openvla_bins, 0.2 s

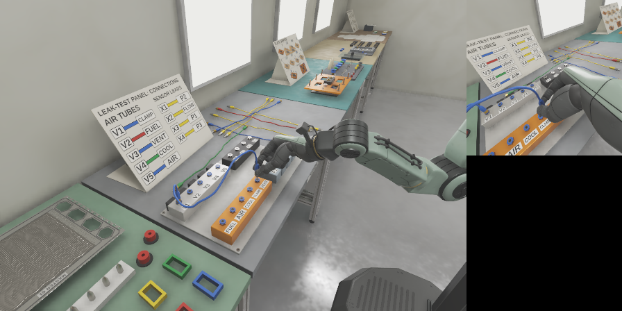R 75 38 739, -69 65 31, -11 -52 85, 0, tips 19 44 148, 22 69 150, 8 54 75, -14 52 68. Base. Camera 1410, -2 -84 -55

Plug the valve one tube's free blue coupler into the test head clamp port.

116 139 133 127 128 129 0 128 128 128 128 128 128 128 128 128 128 128 128 128 128 128
